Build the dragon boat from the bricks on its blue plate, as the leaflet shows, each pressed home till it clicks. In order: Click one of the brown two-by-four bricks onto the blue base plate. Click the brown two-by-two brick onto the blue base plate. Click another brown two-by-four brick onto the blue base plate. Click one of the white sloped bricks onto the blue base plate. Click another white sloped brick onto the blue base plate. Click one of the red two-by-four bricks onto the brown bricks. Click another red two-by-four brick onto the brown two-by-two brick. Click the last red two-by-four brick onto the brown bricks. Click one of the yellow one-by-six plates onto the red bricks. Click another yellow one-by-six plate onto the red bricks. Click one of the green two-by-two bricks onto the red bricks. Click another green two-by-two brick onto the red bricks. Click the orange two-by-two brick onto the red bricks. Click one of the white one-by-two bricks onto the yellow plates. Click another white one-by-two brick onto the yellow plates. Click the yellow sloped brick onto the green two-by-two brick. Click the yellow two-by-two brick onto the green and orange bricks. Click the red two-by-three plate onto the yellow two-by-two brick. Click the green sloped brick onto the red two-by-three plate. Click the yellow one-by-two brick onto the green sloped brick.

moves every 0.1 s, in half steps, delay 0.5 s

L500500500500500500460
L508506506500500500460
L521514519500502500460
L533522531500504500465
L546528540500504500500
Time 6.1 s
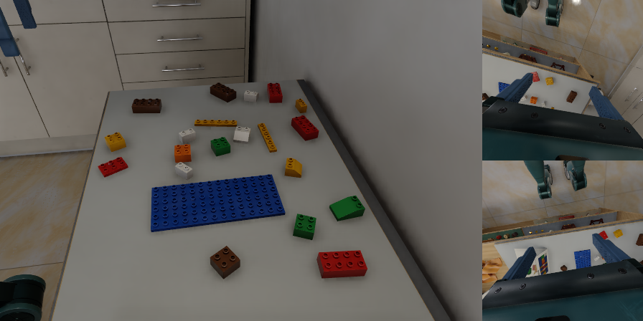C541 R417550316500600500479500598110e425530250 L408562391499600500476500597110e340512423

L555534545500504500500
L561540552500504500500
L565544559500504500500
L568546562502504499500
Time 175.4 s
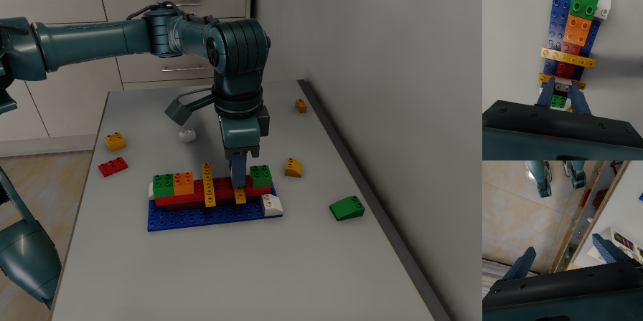C541 R402550273500600500573500568110e349530233 L500602351500600500483500598031e465567414

hold
L500504500
L498508501500500500521
hold
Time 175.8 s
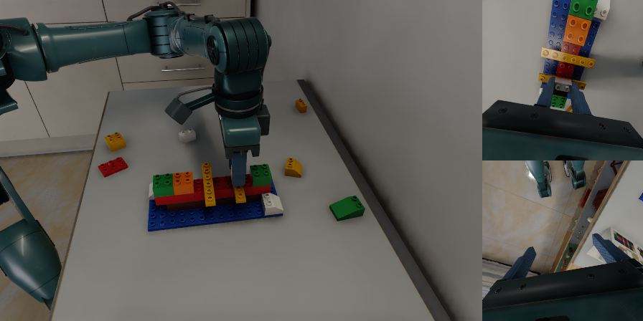C541 R402550273500600500573500568110e349530233 L500601351499600500483500598031e465567414

hold
hold
L501498502
L503486501
L503470501
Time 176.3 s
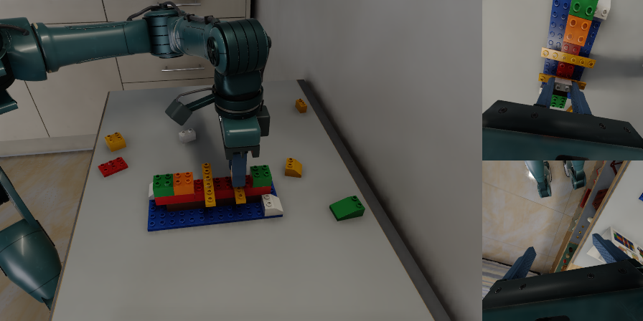C541 R402550273500600500573500568110e349529233 L499602351499600500483500598040e465567414

L500458500
L500456500
L500470500
hold
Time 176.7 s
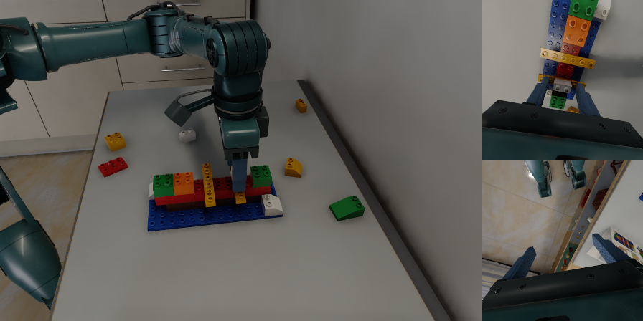C541 R402550273500600500573500568110e349530233 L499602351499600500483500598052e465567414

hold
hold
L492500509500508500503
L487502519500518500500
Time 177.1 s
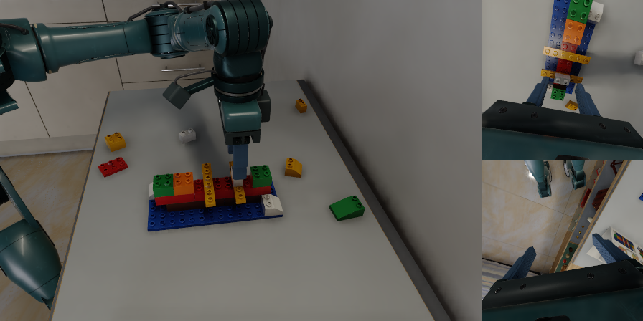C541 R402550273500600500573500568110e349530233 L500593351499600500483500598052e466567412

L482502529500524500500
L478504535500528500500
L476504542500532500500
L473504547500534500500
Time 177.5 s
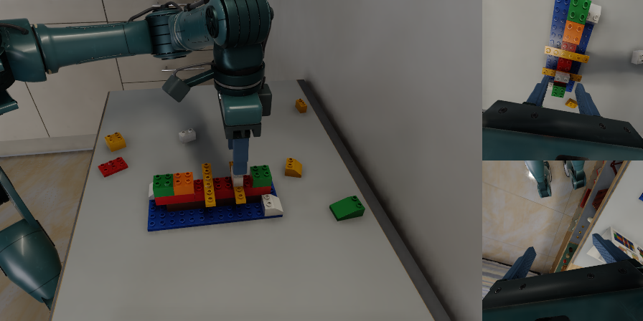C541 R402550273500600500573500568110e349530233 L499593351499600500485500599053e466566413

L468504550500534500500e452462551
L465502553500536500500
L465502555501536502500
L464502558501538502500
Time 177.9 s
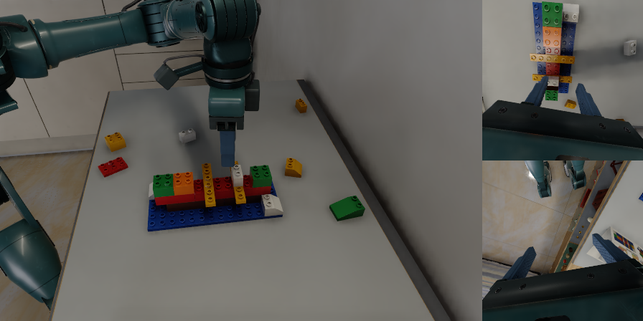C541 R402550273500600500573500568110e349530233 L495594359500600500505500600055e460561421

L464504558500538500500
L464506558500538500500
L465510553500538500500e435482534
L466512551500538500500
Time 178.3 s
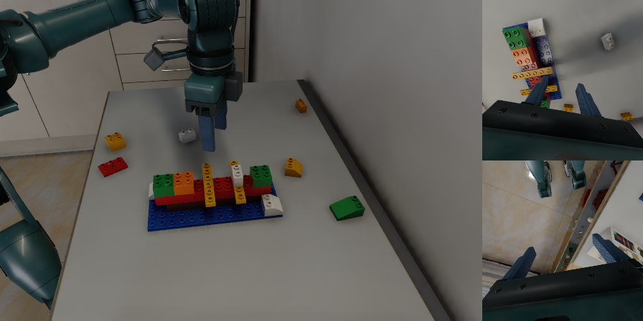C541 R402550273500600500573500568110e349530233 L488594369500600500530500595055e449553432

L469518548500536500500
L472524543501534502500
L478528535501532502500
L482530529502528499500
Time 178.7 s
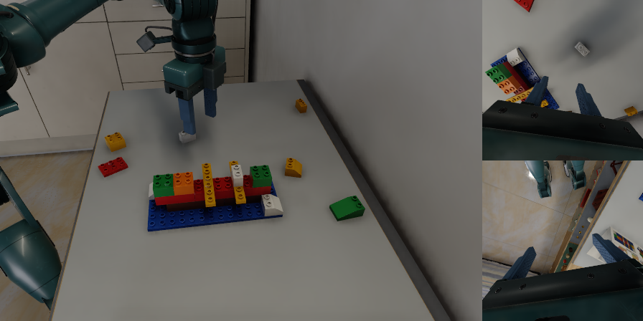C541 R402550273500600500573500568110e349530233 L481596381500600500555500584055e434546440

L487526523502526499500
L492520520500522500500
L495512510500514500500
hold
